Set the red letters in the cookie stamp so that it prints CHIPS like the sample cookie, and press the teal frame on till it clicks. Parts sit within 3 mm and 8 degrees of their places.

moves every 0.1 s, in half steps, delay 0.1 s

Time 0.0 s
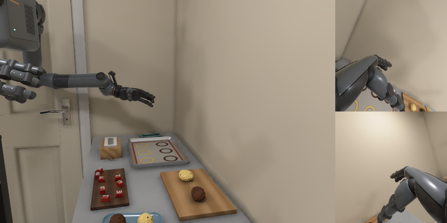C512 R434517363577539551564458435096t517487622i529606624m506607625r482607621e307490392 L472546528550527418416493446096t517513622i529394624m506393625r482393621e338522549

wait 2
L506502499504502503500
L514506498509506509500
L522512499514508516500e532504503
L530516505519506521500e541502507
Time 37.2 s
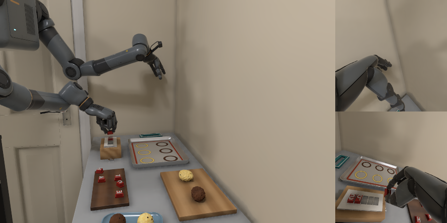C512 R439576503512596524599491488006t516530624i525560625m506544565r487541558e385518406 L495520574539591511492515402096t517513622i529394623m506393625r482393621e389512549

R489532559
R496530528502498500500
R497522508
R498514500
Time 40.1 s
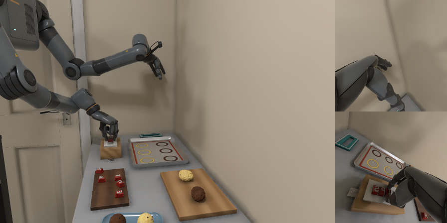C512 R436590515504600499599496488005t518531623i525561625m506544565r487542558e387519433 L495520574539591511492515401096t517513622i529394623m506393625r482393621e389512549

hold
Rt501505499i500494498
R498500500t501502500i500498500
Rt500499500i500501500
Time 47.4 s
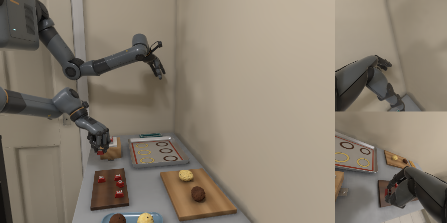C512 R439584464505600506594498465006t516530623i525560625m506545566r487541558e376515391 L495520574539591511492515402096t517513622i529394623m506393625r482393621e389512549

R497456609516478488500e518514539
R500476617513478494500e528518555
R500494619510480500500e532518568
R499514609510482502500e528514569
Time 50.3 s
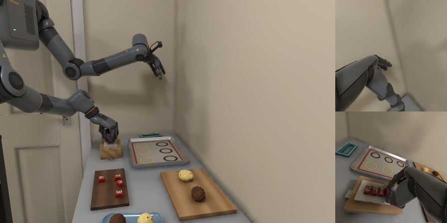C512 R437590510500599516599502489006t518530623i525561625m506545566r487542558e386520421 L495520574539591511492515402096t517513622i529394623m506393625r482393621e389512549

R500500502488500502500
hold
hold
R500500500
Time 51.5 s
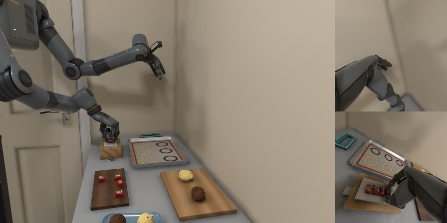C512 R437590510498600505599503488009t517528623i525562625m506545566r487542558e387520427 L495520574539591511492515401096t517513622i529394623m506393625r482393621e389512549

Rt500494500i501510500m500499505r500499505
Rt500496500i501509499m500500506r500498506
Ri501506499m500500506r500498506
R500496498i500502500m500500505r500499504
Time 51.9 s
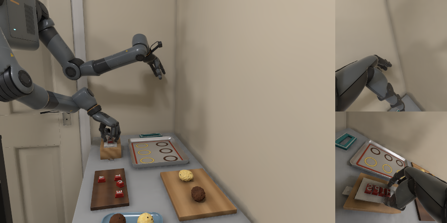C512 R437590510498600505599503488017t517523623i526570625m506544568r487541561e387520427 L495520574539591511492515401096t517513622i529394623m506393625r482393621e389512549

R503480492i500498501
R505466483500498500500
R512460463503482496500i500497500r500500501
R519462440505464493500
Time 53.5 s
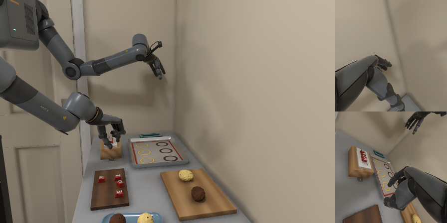C512 R452579467523596512547478585018t517522623i526570625m506544575r487540567e396491373 L495520574539591511492515402096t517513622i529394623m506393625r482393621e389512549

R523510443481448503500
R525512441480448509500
R528514440482448513500e547474522
R528516440483448516500
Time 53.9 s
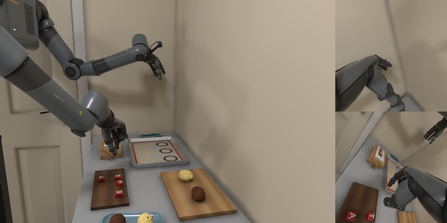C512 R456581454518598507510491599018t517522623i526570625m506544575r487540567e405482373 L494520574539591511492515402096t517513622i529394623m506393625r482393621e389512549

R526520439487448518500
R526524435489448519500
R526530439492452515500
R522534449495458509500
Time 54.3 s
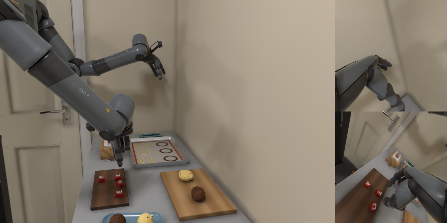C512 R462586440505600502471500596018t517523623i526570625m506544575r487540567e414482381 L495520574539591511492515402096t517513622i529394623m506393625r482393621e389512549

R515534466497474506500
R509532481
R503522492
R500512498
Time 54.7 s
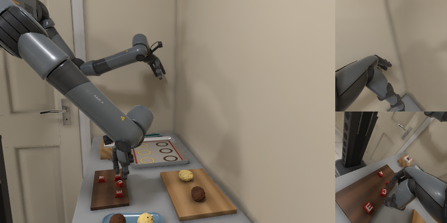C512 R465592432499600501452499588018t517522623i526570625m506544575r487540567e418489393 L495520574539591511492515402096t517513622i529394623m506393625r482393621e389512549

hold
hold
hold
R494506515500502500500
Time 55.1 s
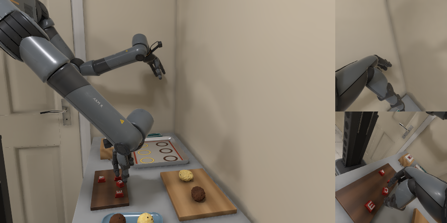C512 R465594431500600500452500588018t517522623i526570625m506544575r487540567e418490394 L495520574539591511492515402096t517513622i529394623m506393625r482393621e389512549

R486516526500506500500
R487524518
R495528505
R500526502500500498500
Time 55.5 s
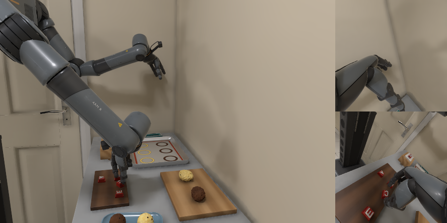C512 R463598434499600500454500589018t517523623i526570625m506544575r487540567e417492395 L495520574539591511492515401096t517513622i529394623m506393625r482393621e389512549

R500520500
R500510500
hold
R500502500
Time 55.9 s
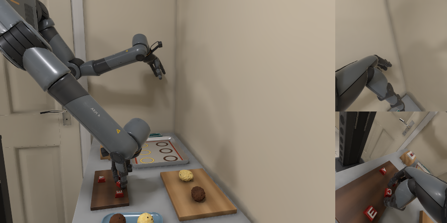C512 R463602435500600500454500589018t517522623i526570625m506544575r487540567e416495399 L495520574539591511492515401096t517513622i529394623m506393625r482393621e389512549

Rt499500500
hold
Rt500502500i500498500
R500498500t500504500i500496500
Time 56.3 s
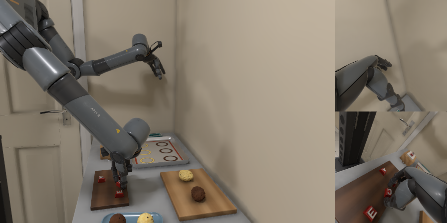C512 R463602435500600500454500589018t517522623i526570625m506544575r487540567e416495400 L494520574539591511492515401096t517513622i529394623m506393625r482393621e389512549

R500494498
Rt500504500i500496500
Rt500504500i500496500
Ri500496500
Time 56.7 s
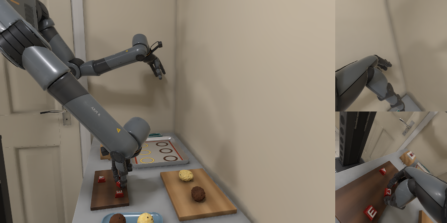C512 R463601434500600500454500589012t517527623i525565625m506544575r487540567e416495398 L495520574539591511492515402096t517513622i529394623m506393625r482393621e389512549

Rt500504500i500496500
Rt500504500i500496500
Ri500496500
Rt500502499i500497499
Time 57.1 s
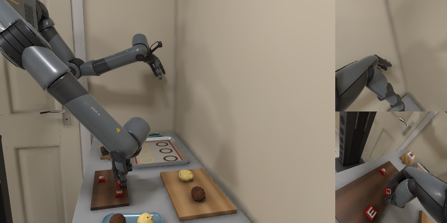C512 R463601435500600500454500589007t517530624i525562625m506544575r487540567e416495398 L495520574539591511492515401096t517513622i529394623m506393625r482393621e389512549

R500496500t500505498i499494498m500500497r500500497
R500480502
R497462508500502500500t501507498i500494498m500500497r500500497
R493444517503516496500t501507499m500500497r500500497
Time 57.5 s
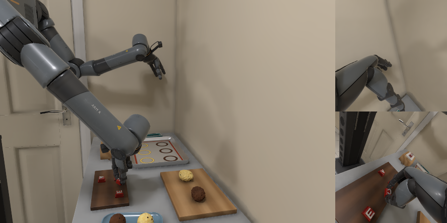C512 R463599435500600500454500589006t516530623i525561625m506544572r487540565e417493396 L495520574539591511492515401096t517513622i529394623m506393625r482393621e389512549

R487434530505530493500m500500497r500500497
R481438542508542489500m500500497r500500497
R478450549512548486500
R478460553515550484500i499493498m500500497r500501498
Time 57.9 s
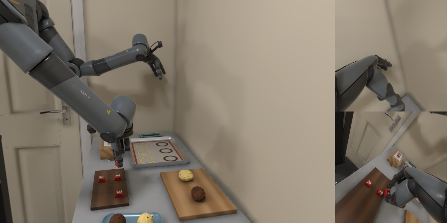C512 R461586441506600502474500596005t516531623i525561625m506544569r487540561e413483380 L495520574539591511492515401096t517513622i529394623m506393625r482393621e389512549

R478466553517550484500
R479474553518552487500
R479480555520552491500t502506498m500500499r500501499
R479484555519550495500
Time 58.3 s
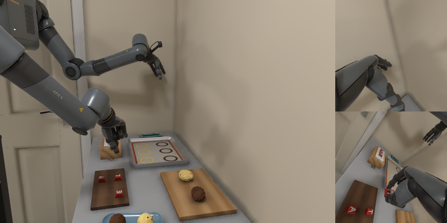C512 R456578455520597510517487598005t516531623i525561625m506544566r487541559e403481371 L495520574539591511492515401096t517513622i529394623m506393625r482393621e389512549

R477488555520552499500
R479490557519552505500
R479494557519552507500
R479496557519550509500
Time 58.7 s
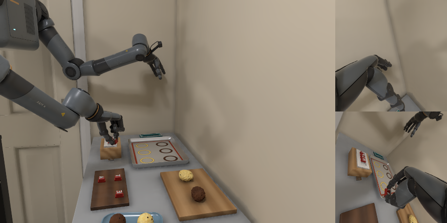C512 R452575465523596514549476584006t517530623i525561625m506544566r487542559e394490371 L495520574539591511492515402096t517513622i529394623m506393625r482393621e389512549

R479498557518550513500
R481500560518550515500
R480502562515550519500
R480504562513550520500e480556562
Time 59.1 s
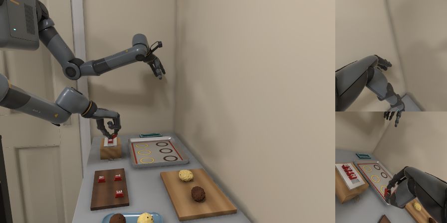C512 R447574480520596520582473551006t517530623i525561625m506544566r487542559e387503378 L495520574539591511492515402096t517513622i529394623m506393625r482393621e389512549

R478506563513548520500
R478514565511548522500
R479518568509548522500
R478524563509546518500
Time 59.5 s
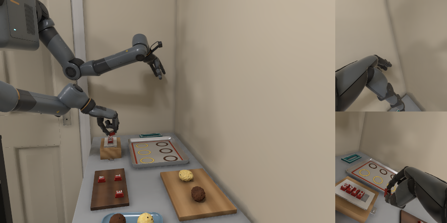C512 R443575492513597523597483519006t517530623i525561625m506544566r487542559e381515394 L495520574539591511492515402096t517513622i529394623m506393625r482393621e389512549

R479530555508538511500e477528583
R486532536503522507500e491514555
R493530519502508502500e497506530
R497522506
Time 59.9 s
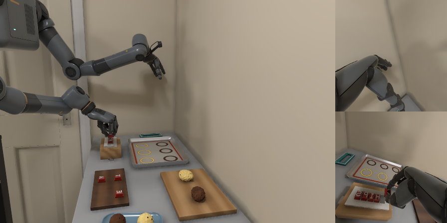C512 R439581504509596525599493491006t517530623i525561625m506544566r487542559e376521411 L494520574539591511492515401096t517513622i529394623m506393625r482393621e389512549

R500512502
R500508500
hold
hold
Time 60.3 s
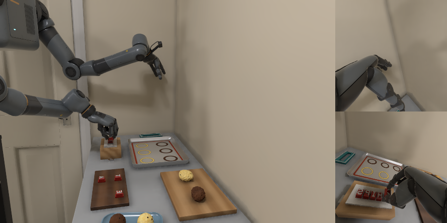C512 R439585505510596526599493491006t517530623i525561625m506544566r487542559e376522413 L495520574539591511492515402096t517513622i529394623m506393625r482393621e389512549

hold
Rt503507499
hold
R498502500
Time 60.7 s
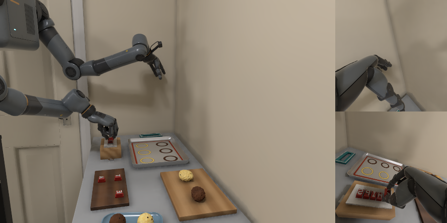C512 R439585505510596526599493491006t517530623i525561625m506544566r487542559e376522413 L495520574539591511492515401096t517513622i529394623m506393625r482393621e389512549

R496508499500502498500
R494516499501506496500
R496518497
R500516500
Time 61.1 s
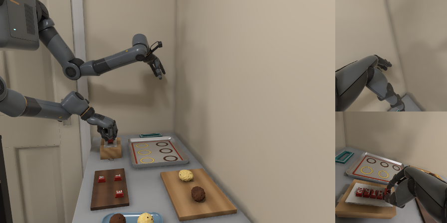C512 R438587505511596525599491489006t518530624i525561625m506544566r487542559e375522414 L495520574539591511492515401096t517513622i529394623m506393625r482393621e389512549

R502512500
R500508500
R498506498t500506499
R497502495
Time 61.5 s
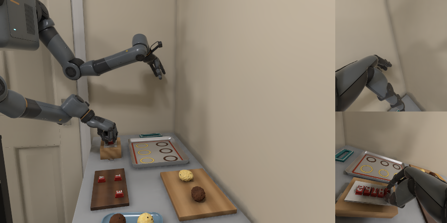C512 R438589505512596526599491488006t518530624i525561625m506544566r487542559e375522415 L495520574539591511492515402096t517513622i529394623m506393625r482393621e389512549

R497502495
R497502495498500500500
R500502500485502506500
R501502506472504510500
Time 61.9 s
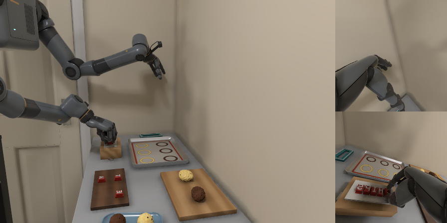C512 R438589504512596525599491488005t518531624i525561625m506544566r487542559e375522414 L494520574539591511492515401096t517513622i529394623m506393625r482393621e389512549

R502504510466504509500
R502504510467502507500
R501504506477500504500e518498537
R502504502488500502500
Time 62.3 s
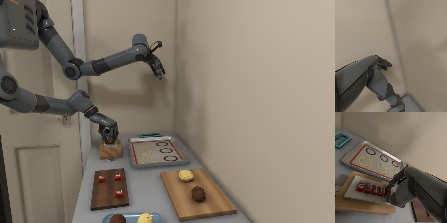C512 R438589505506600501599494488005t516531624i525561625m506544566r487542559e377522425 L494520574539591511492515401096t517513622i529394623m506393625r482393621e389512549

hold
R500504498
hold
hold
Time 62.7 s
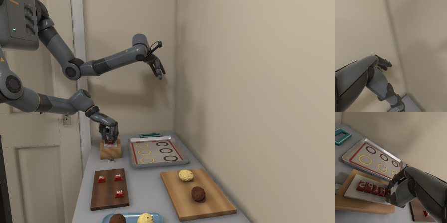C512 R438589505505600497599495488005t516531624i525561625m506544566r487542559e379522428 L495520574539591511492515402096t517513622i529394623m506393625r482393621e389512549

Rt503506499
Lr501508501
Lr503537497
Lr505562472
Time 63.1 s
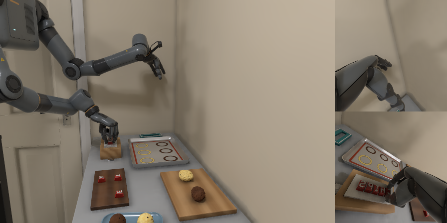C512 R438589505505600497599495488005t517531624i525561625m506544566r487542559e379522427 L494520574539591511492515402096t517513622i529394623m506393625r482398622e389512549

Lr504556453
Lr502529451
hold
Lr500500490
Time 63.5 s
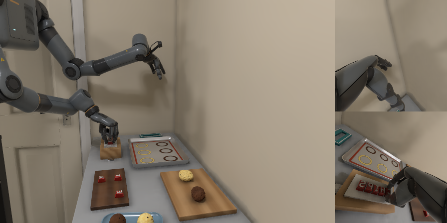C512 R438589505505600497599495488005t517531624i525561625m506544566r487542559e379522427 L494520574539591511492515402096t517513622i529394623m506393625r487460573e389512549

Lr500500496
R500500500 Lr500500498
hold
hold
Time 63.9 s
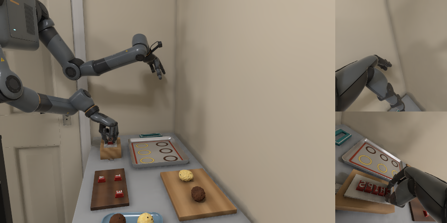C512 R438589505505600497599495488005t517531624i525561625m506544566r487542559e379522427 L494520574539591511492515402096t517513622i529394623m506393625r487460567e389512549

hold
Rt501504499i499496499 Lt500496501i500504501m500504500
Rt500501500i500499500 Lt500490502i499509501m500510500
Rt500499500i500501500 Lt500489501i499511501m500512500
Rt500498500i500501500 Lt500488501i499512500m500512500
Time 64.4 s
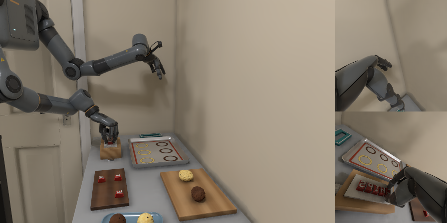C512 R438589505505600497599495488006t517531624i525561625m506544566r487542559e379522427 L495520574539591511492515401096t517511623i529397624m506395625r487460567e389512549

Rt500497500i500502500 Li500504500m500502500
Rt500496500i500502500 Lt500488501i500506501m500506500r500500499
Rt500492500i501507500m500500503r500499502 Lt500498500i500503500m500503500r500500501
Rt500491500m500500506r500499505 Lt500498500i500504500m500505500r500500501
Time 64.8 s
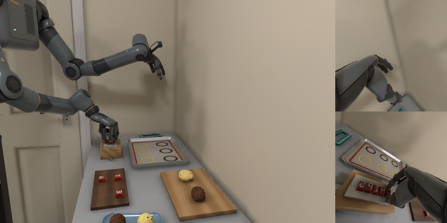C512 R438589505505600497599495488009t517529624i525564625m506544566r487542559e379522427 L495520574539591511492515401072t517496624i528408625m506406625r487460566e389512549

Rt500491500m500500506r500499506 Lt500501499m500503500
Rm500500505r500499505 Lt500489499i500503500m500506499r500500498
Rm500500504r500500503 Lt500501500i500500499m500501500r500500499
Rt500501500r500500502 Lt500502500
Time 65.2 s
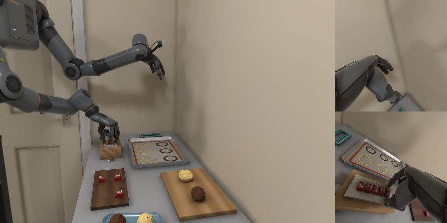C512 R438589505505600497599495488021t517520624i526570625m506544572r487540564e379522427 L495520574539591511492515401063t517492624i527413625m506412624r487460567e389512549

R500494498t500503500 Li500499500r500500501
R501478492
R502458476t500502500
R504440450501496494500
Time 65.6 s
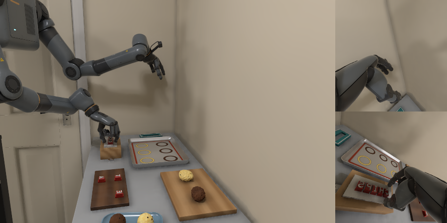C512 R438588505505600497599494488020t517521624i526570625m506544575r487540566e379522426 L495520574539591511492515401065t517494624i527412624m506412625r487460567e389512549

R506432422500492490500
R508434400500490486500e487484389
R509440388501488484500e487470375
R510446384499486482500e481458374
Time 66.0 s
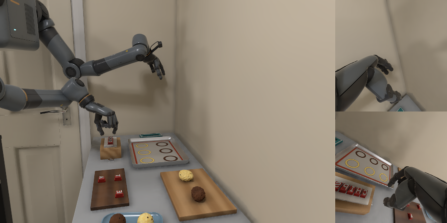C512 R440575492511599498599489492019t517522624i526570625m506544575r487540566e376521407 L495520574539591511492515401065t517494624i527413625m506412625r487460567e389512549

R511452380499486480500e477444375
R511456380497486479500e475428377
R511458380497486481500e473412386
R511462376497486481500e472398394
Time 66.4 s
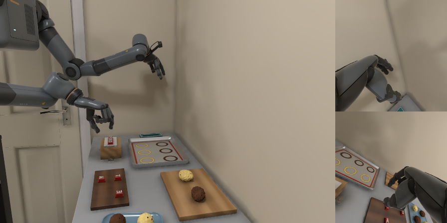C512 R443562463526596500596474503019t517522624i526570625m506544575r487540566e371509380 L495520574539591511492515401065t517494624i527413625m506412625r487460567e389512549

R511466380499488484500e476392409
R509472394498490486500e481396430
R507478414498492488500e485412451
R505486440
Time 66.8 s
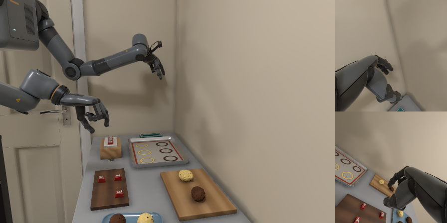C512 R445554437538592501592462513019t517522624i526570625m506544575r487540566e366486360 L495520574539591511492515402065t517494624i527413625m506412625r487460567e389512549

R504492464499498496500
hold
hold
hold
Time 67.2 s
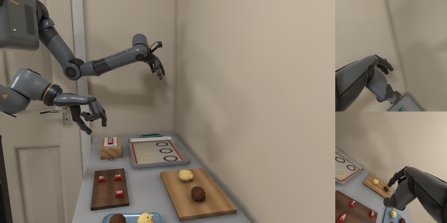C512 R446552428542591502590458515019t517522624i526570625m506544575r487540566e364477356 L495520574539591511492515401065t517494624i527413625m506412625r487460567e389512549

L500500500
R500506498 L500506500
R500520500e502518500 L500520500e500518500
R500534502e502534500 L500536500e500536500
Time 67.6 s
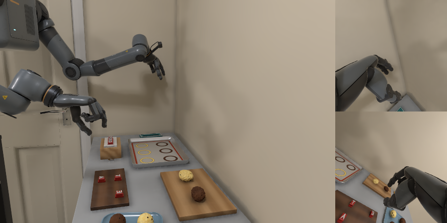C512 R447553428542591501590458515019t517522624i526570625m506544575r487540566e364477356 L495521574539591511492515402065t517494624i527413625m506412625r487460567e389512549

R502546500e500546500 L500546500e500544500
R502550500e498548502 L502550500e498544500
R500546500e498544502 L500546500e500542498
R498540500e500540500 L498540500e500540498
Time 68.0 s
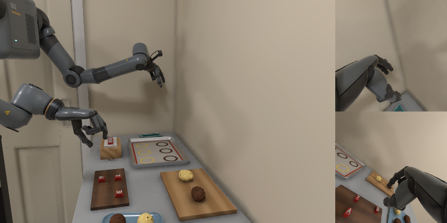C512 R447564428542591501590458515019t517522624i526570625m506544575r487540566e364487356 L495532574539591511492515402065t517494624i527413625m506412625r487460567e389521548

R498540500e500538500 L498538500e500540500
R500538500e500538500 L500538500e502540500
R500538500e500538500 L500540500e502540500
R500536500e500536498 L500536500e502538500
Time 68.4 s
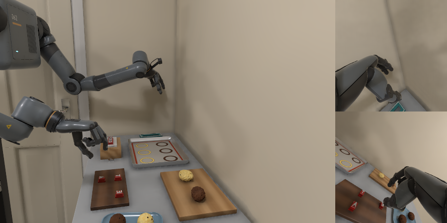C512 R447572428542591501590458515019t517522624i526570625m506544575r487540566e364496356 L495539574539591511492515402065t517494624i527413625m506412625r487460567e389530548

R500526500e501530496 L500526500e506536501
R500510500
hold
hold
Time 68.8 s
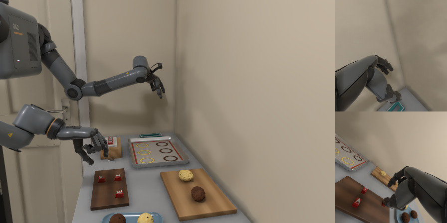C512 R447577428542591502590458515019t517522624i526570625m506544575r487540566e364502356 L495545574539591511492515402065t517494624i527413625m506412625r487460567e389537548

hold
hold
L500502500
L502510502498498502500
L501526504495494505500
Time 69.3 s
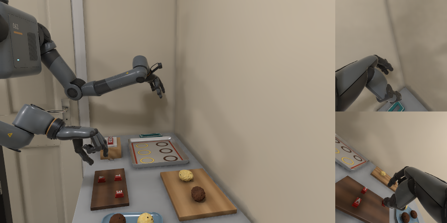C512 R447577428542591501590458515019t517522624i526570625m506544575r487540566e364502356 L495545574539591511492515402065t517494624i527413625m506412625r487460567e389537548

L501550506493488509500
L501574508490482515500
L497592506489478519500
L488604500488476522500
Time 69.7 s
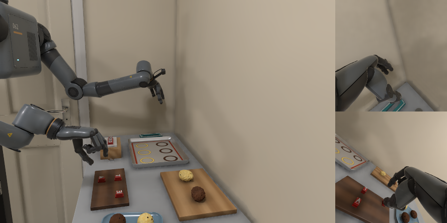C512 R446577428542591501590458515019t517522624i526570625m506544575r487540566e364502356 L495553575534594510498511401065t517494624i527413625m506412625r487460567e392536546

L479608495486476524500
L470604487488476522500
L464596482490478523500
L463580480493482521500
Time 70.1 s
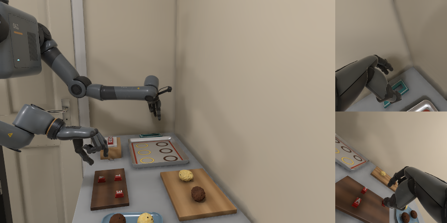C512 R447577428542591501590458515019t517522624i526570625m506544575r487540566e364502356 L490579574514599504518502402065t517494624i527413625m506412625r487460567e397533541

L468560483495488517500
L478538486496492512500
L489518492
hold
